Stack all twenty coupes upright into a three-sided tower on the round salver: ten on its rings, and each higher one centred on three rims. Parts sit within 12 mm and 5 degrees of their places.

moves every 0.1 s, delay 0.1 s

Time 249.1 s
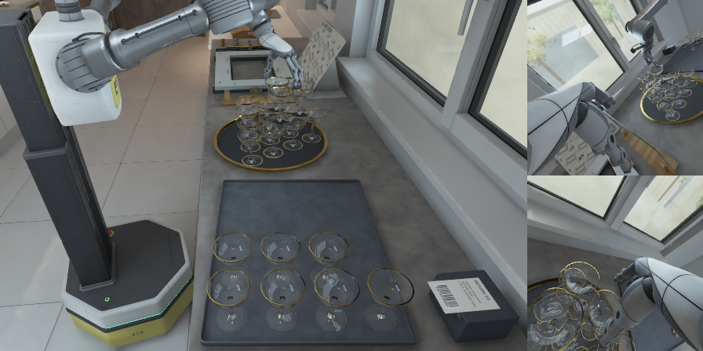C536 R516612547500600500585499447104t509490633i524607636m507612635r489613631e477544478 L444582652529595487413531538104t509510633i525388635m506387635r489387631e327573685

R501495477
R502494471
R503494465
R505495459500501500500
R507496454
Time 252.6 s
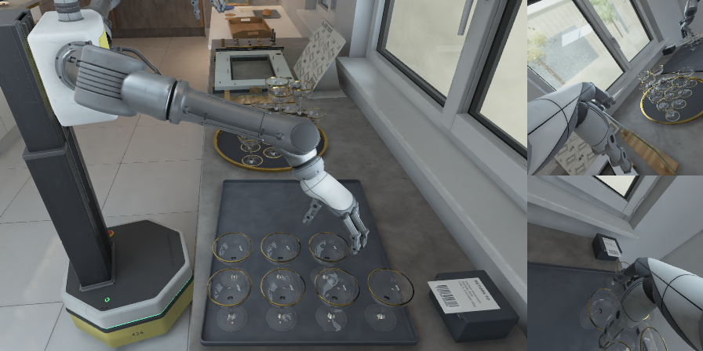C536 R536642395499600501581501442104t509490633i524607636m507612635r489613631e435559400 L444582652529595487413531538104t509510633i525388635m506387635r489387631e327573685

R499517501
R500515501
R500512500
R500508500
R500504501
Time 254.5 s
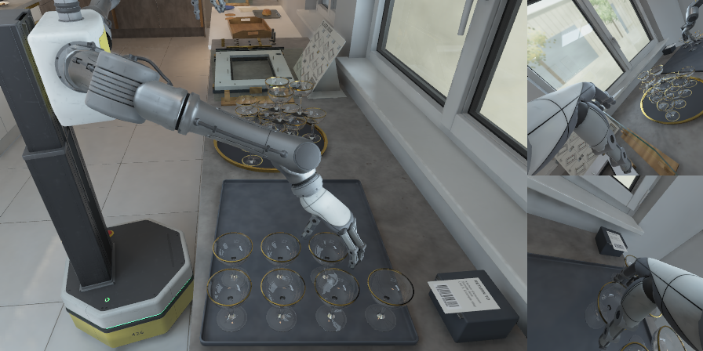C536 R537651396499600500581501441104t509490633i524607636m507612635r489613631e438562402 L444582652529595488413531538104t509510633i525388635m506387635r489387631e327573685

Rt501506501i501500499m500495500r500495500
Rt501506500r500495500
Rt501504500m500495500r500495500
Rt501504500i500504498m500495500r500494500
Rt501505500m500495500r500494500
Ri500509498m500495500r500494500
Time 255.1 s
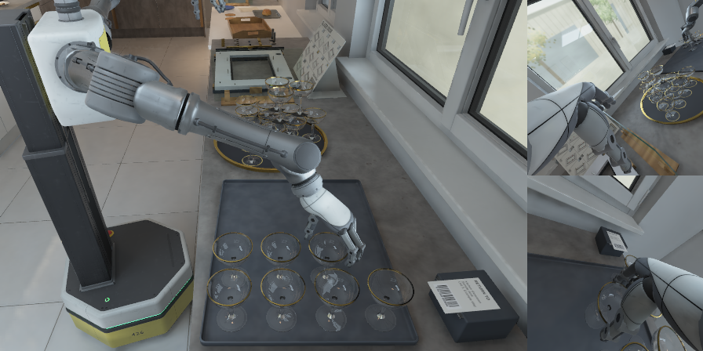C536 R537651396499600500581501441090t510498634i525603637m507605635r489604631e438562402 L444582652529595488413531538104t509510633i525388635m506387635r489387631e327573685

Rt501504500m500495500r500494500
Rt501505500m500495500r500494500
Rt500501500m500495500r500495500
Rt500504501i500501500m500499500r500504500
Rt500509501i500498501m500499500
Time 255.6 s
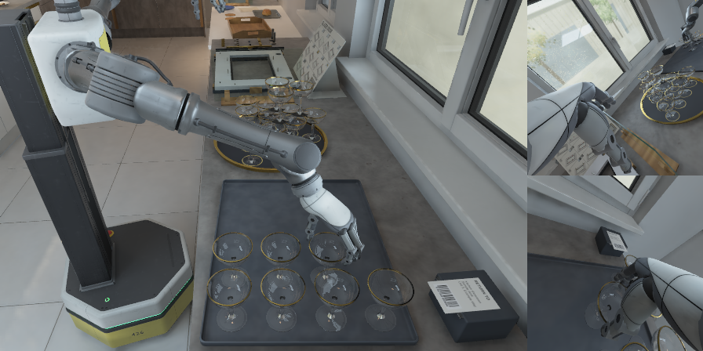C536 R537651396499600500581501441086t511502634i525610636m507598635r489596631e438562402 L444582652529595488413531538104t509510633i525388635m506387635r489387631e327573685

Rt501514501i500495502m500498500
Rt500511500i500496501m500496500r500501500
Rt499508500m500493500r500499500
Rt499507499i500499500m500491499r500498500
Rt499507499r500497500
Rt499508500m500491500
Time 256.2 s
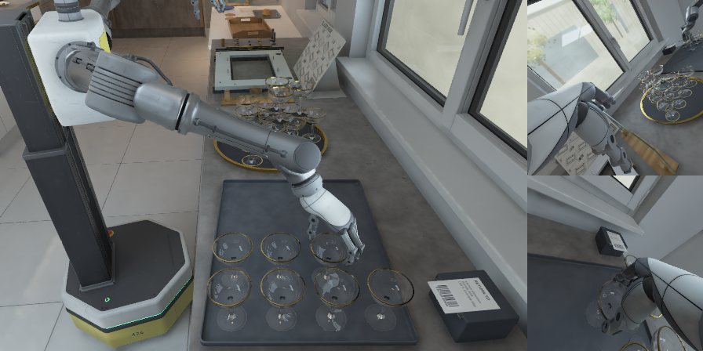C536 R537651396499600500581501441080t511507634i525605637m507601635r489601631e438562402 L444582652529595488413531538104t509510633i525388635m506387635r489387631e327573685

Rt499510500i500498500m500490500
Rt499511500r500498500
Rt499511500
Rt499511500
Rt499511500
Rt499511500
Rt499511500
Rt499511500
R499497500t499511500
R499495500t499511500
R499490501t498511500
R498485501t498511500
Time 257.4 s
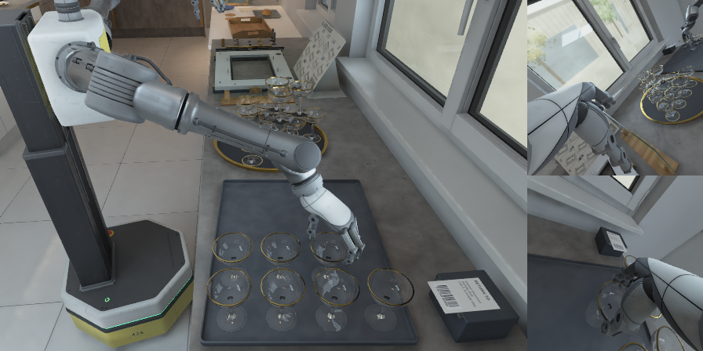C536 R537650396499600500581501441078t511507634i524602637m507600635r489599631e438562401 L444582652529595488413531538104t509510633i525388635m506387635r489387631e327573685

R497480501t498511500
R498475501t498510499
R498470500t498510499
R499466500t498510500
R498461501t498510500
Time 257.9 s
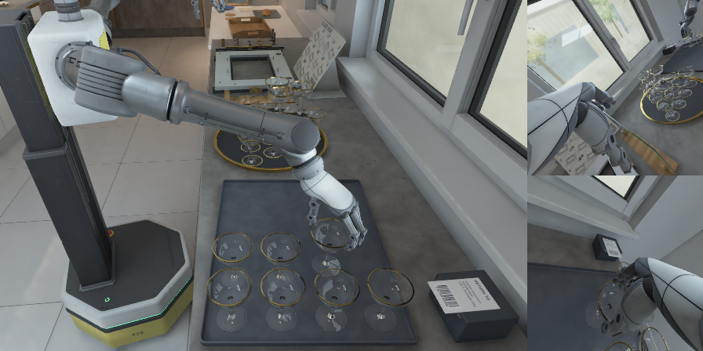C536 R537639396500600500581501441078t511507633i524602637m507600635r489599631e434559400 L444582652529595488413531538104t509510633i525388635m506387635r489387631e327573685

R496457505500501500500t498511500
R494454512500502500500t498511500
R492454521500503500500t498511500
R490460530499504500500t497511500
R487471538499506500500t497511500r500498500
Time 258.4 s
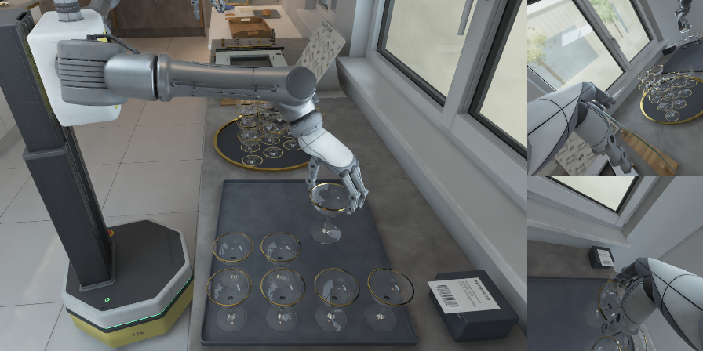C536 R534617402500600501579500439078t511507634i524602637m507600635r489599631e429554399 L444582652529595488413531538104t509510633i525388635m506387635r489387631e327573685

R485483544500507501500t497511500e506492506
R484492548500508501500t497511499
R483496550500508501500t497511499
R482500550500508501500t497510499
R482500551500508501500t497510500
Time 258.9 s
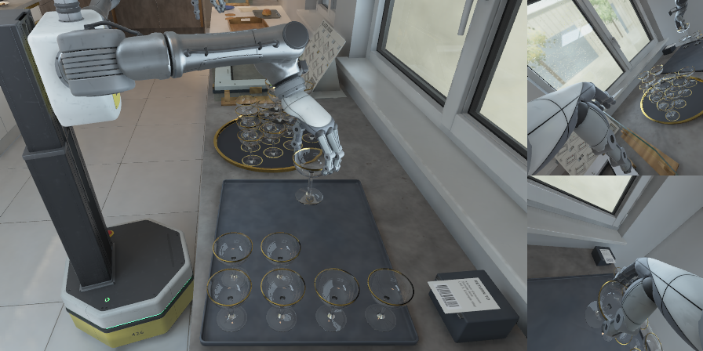C536 R527611425501600500570500429078t511507633i525602637m507600635r489599631e431551401 L444582652529595488413531538104t509510633i525388635m506387635r489387631e327573685

R482500551500508501500t497510500
R482500552500507501500t497511500
R482500553500507501500t497511500e527493522
R482499553500508501500t496511500
R482498553500508501500t496511500
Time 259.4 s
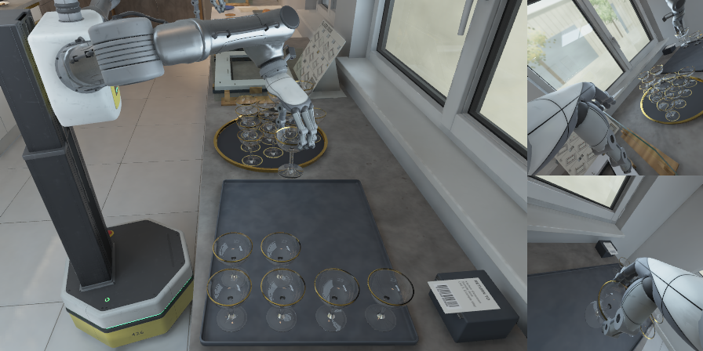C536 R518611451501600500560499420078t511507634i525602637m507600635r489599631e441549408 L444582652529595488413531538104t509510633i525388635m506387635r489387631e327573685

R482499552501508501500t496511500
R483499550501508500500t496511499
R482499550500508501500t496511499e531494536
R481500551500508501500t496511499
R481500551500508501500t496510500r501498501e526485545
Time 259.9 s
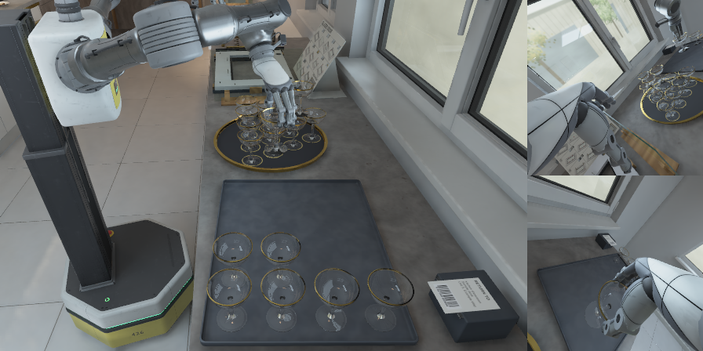C536 R509610478501600500547500412078t511507633i525602637m507600635r489599631e456546423 L444582652529595488413531538104t509510633i525388635m506387635r489387631e327573685

R481500549500507501500t496510500e520477549
R481497548500507501500t496510500e515471553
R481496549500508500500t496511500m500492499r500499500e513471556
R482497550501508500500t495511499e510475558
R483500549501508500500t495511499e509482557
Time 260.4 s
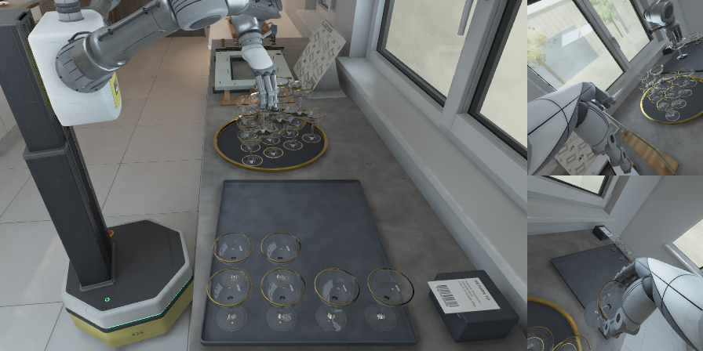C536 R500609504501600499534499406078t511507634i525602637m507600635r489599632e466534448 L444582652529595488413531538104t509510633i525388635m506387635r489387631e327573685

R482502548500508501500t495510499r500499500
R482501547500507501500t495510500e506493553
R482500545501507500500t495510500e501492552
R484498542501507500500t495510500
R485499539501506500500t495510500
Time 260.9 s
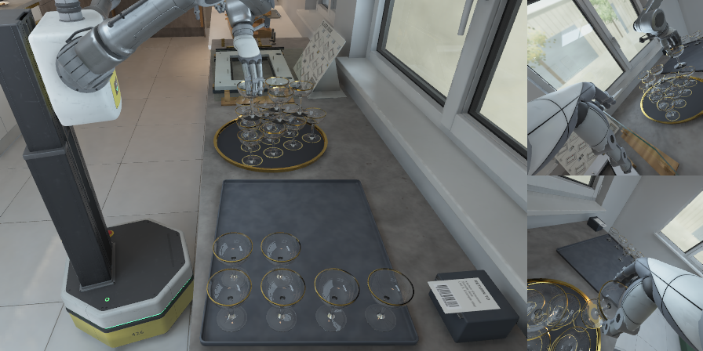C536 R491610529501600499521499402078t511507634i525602637m507600635r489599632e469527476 L444582652529595487413531538104t509510633i525388635m506387635r489387631e327573685

R486500534501506500500t495510500
R487500531501505500500t495511499e499503534
R490500528501505501500t495511499e494497535
R494502527501504500500t495510499e492497534
R499504526500504500500t495510500m500491500
